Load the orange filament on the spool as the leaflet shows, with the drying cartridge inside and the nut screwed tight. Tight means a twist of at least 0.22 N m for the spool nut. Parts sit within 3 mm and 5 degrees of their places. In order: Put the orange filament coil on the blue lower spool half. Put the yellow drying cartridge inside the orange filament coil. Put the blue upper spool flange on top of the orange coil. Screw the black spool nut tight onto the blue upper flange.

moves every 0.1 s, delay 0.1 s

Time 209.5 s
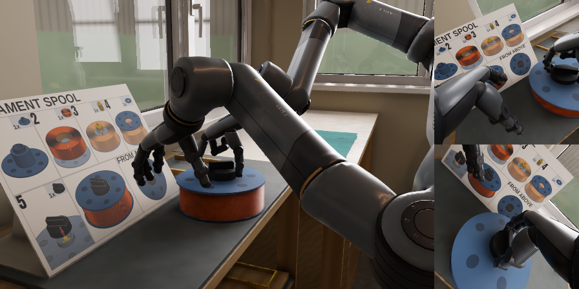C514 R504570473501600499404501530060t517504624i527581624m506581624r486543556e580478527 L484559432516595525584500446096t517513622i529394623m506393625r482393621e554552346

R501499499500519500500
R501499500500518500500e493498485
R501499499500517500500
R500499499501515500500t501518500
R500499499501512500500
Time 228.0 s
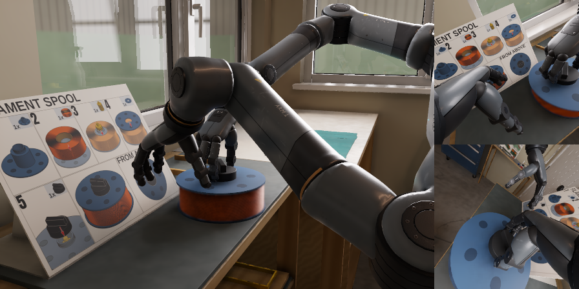C514 R504570472501600500440500420060t516504624i527581625m506580624r487542557e585484538 L484559432516595525584500446096t517513622i529394623m506393625r482393621e553552346

R499500500500517500500
R499499500500517500500e499468474
R500499500500517500500e500477480
R500500500500517500500
R500500500500517500500
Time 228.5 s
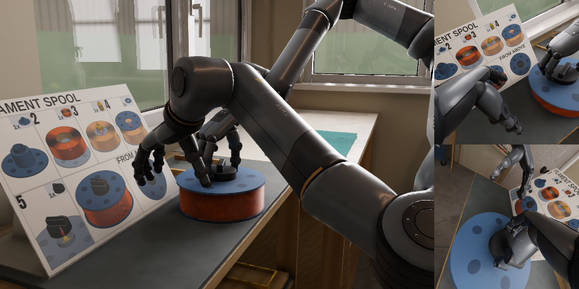C514 R504570472501600500420500440060t516504624i527580625m506580624r487542557e585471529 L484559432516595525584500446096t517513622i529394623m506393625r482393621e554552346

R500500500500515500500
R500500500500513500500
R500500500500511500500
R500499500500509500500
R500499500500507500500
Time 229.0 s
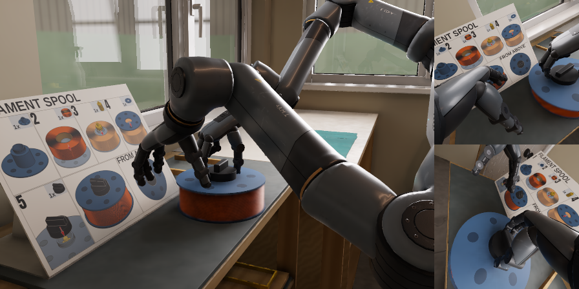C514 R504570473500600500407500464060t516504624i527580625m506580624r487542557e585478535 L484559432516595525584500446096t517513622i529394623m506393625r482393621e554552346

R500499500500505500500
Re499497497
hold
hold
hold
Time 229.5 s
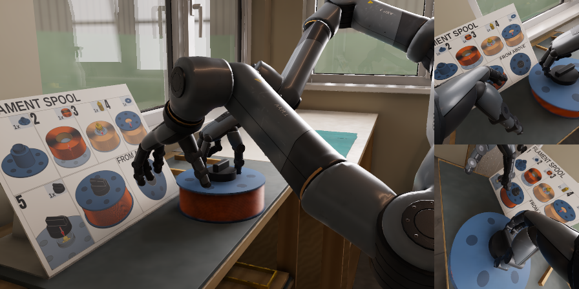C514 R504570473500600500405500470060t516504624i527580625m506580624r487542557e585477535 L484559432516595525584500446096t517513622i529394623m506393625r482393621e554552346

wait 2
Rt504525498m500489498r500501499
hold
R500499500500501500500
R500500499500502500500
R500500499500504500500
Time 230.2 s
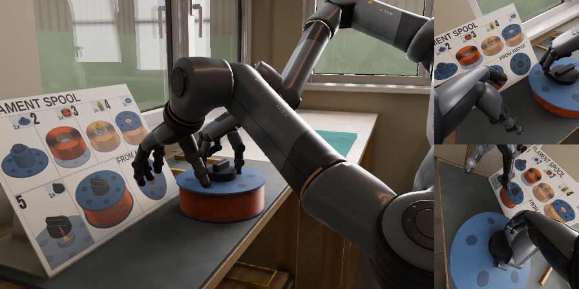C514 R504570473500600499404500471060t517503623i527580625m506579624r486543556e585478535 L484559432516595525584500446096t517513622i529394623m506393625r482393621e554552346

R500499499500506499500
R500500499500508499500
R500500499500511500500
R500500499500513500500
R500500499500514500500
